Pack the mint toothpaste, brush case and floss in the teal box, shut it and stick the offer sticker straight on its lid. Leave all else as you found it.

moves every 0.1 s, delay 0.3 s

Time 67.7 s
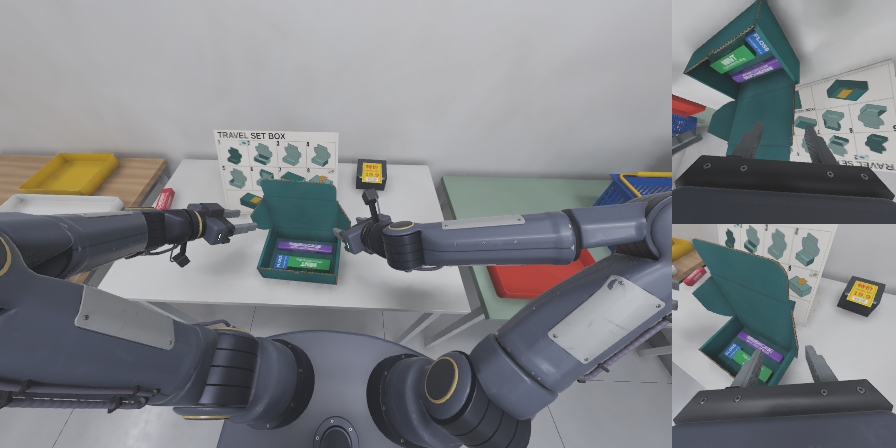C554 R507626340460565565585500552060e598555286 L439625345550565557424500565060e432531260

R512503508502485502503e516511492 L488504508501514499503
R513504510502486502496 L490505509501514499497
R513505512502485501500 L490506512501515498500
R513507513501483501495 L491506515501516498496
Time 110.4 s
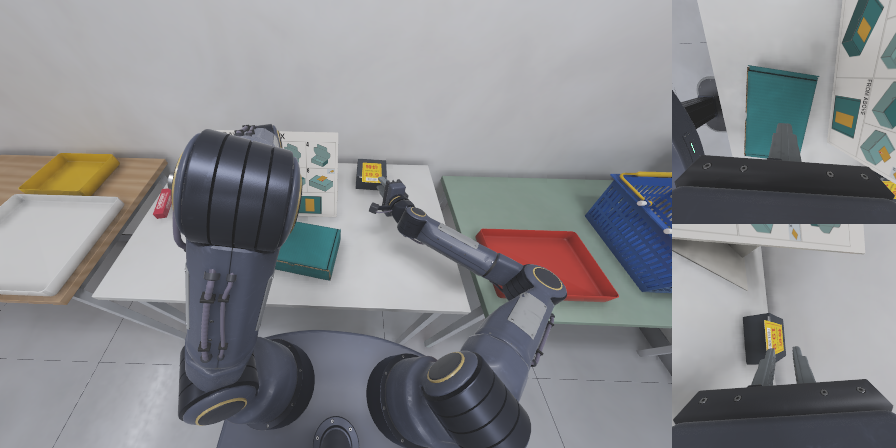C554 R538646402475523594503403524024e614634298 L461631353499600500516500599000e478538284

R499516508503497501500
R498519510503496501500
R497517512503496500500
R496514514504495500493
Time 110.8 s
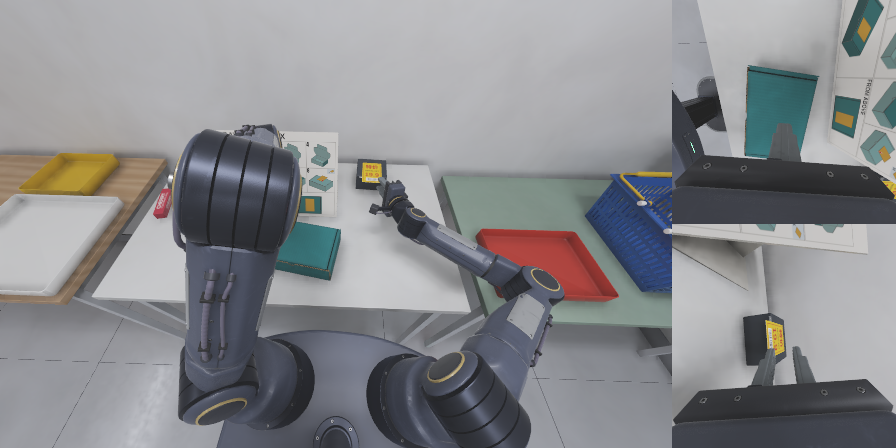C554 R538648403474522594503403523024e614636298 L461631353499600500516500599000e478538284

R494511517504495501500
R494509518503496501500
R494505517502497500500
R494502515
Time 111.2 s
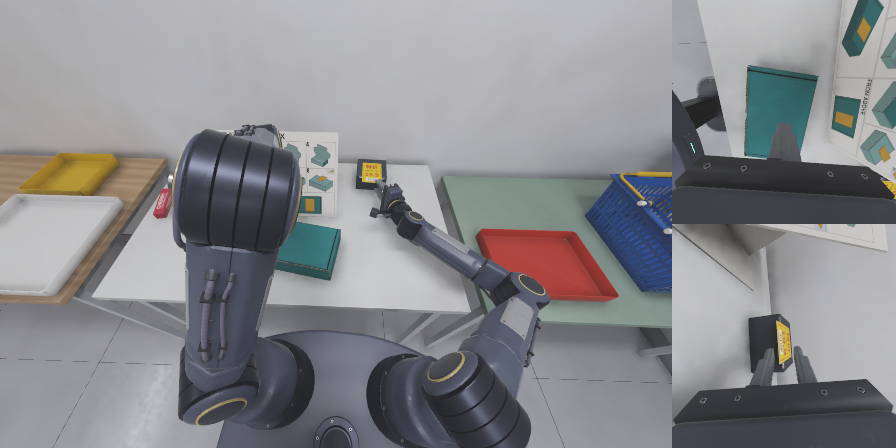C554 R537655409468517593502402519027e611644298 L461631353499600500516500599000e478538284

R494501511
R495500508
hold
hold
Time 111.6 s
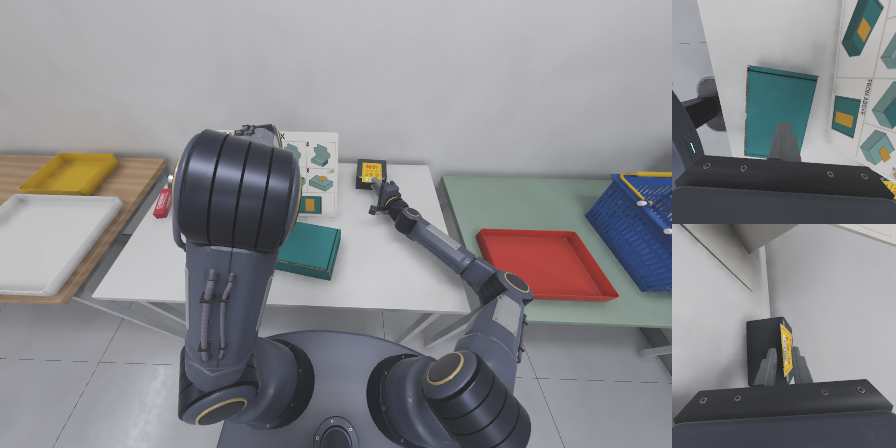C554 R535658416464514592502401516020e606647301 L461631353499600500516500599000e478538284

hold
hold
R499499499500500500480
hold
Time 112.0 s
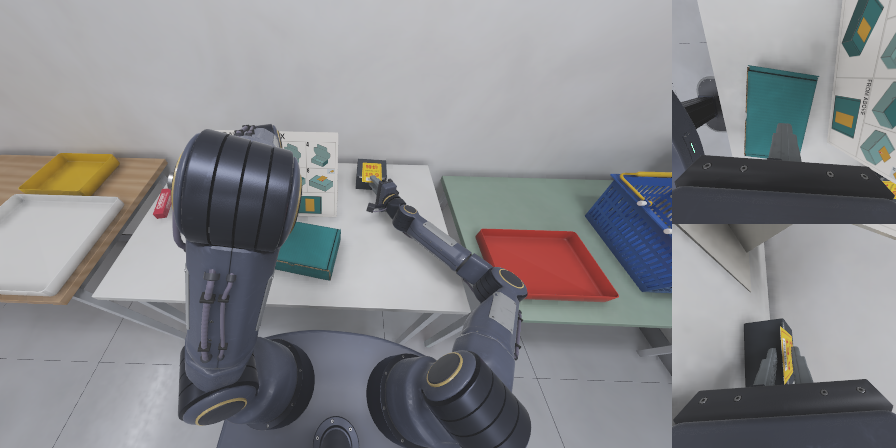C554 R534658418464514592502401516020e604647303 L461631353499600500516500599000e478538284

hold
hold
hold
hold
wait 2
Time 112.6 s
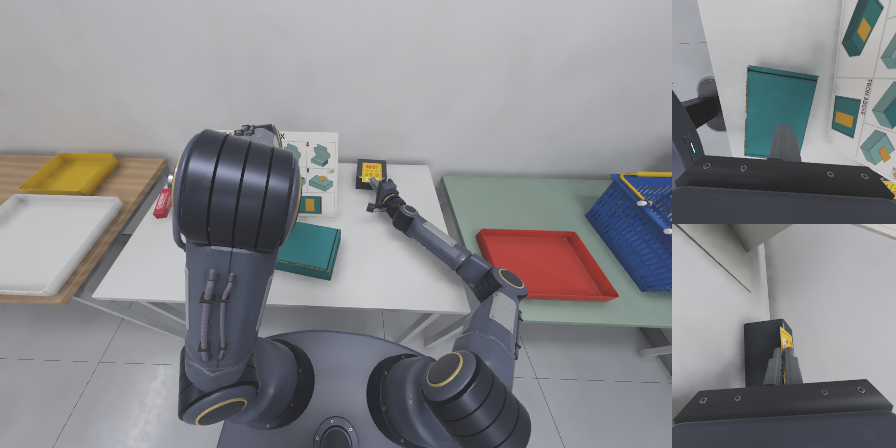C554 R534658418464513592502401515002e604647303 L461631353499600500516500599000e478538284

hold
R500501500496500500500
R500499501493500501500
R500496502491500501500
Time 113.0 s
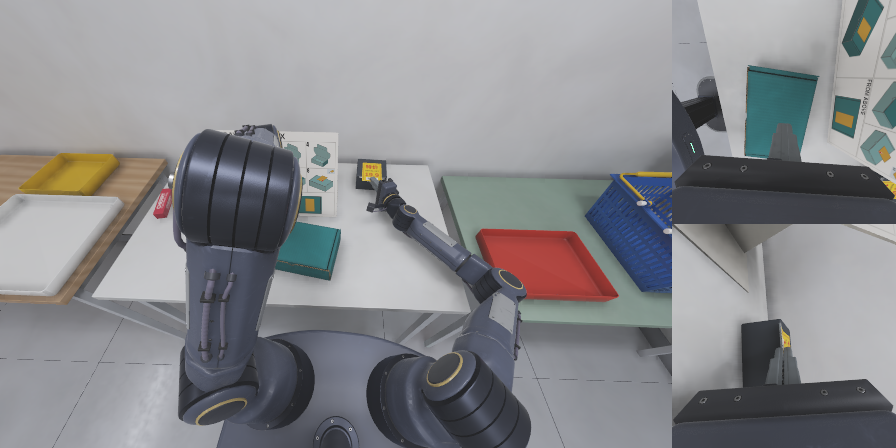C554 R534657419464512592502401514000e604647303 L461631353499600500516500599000e478538285

R500493504492500500500
R500490506493500500500
R500489506493500501500
R501486506492500501500
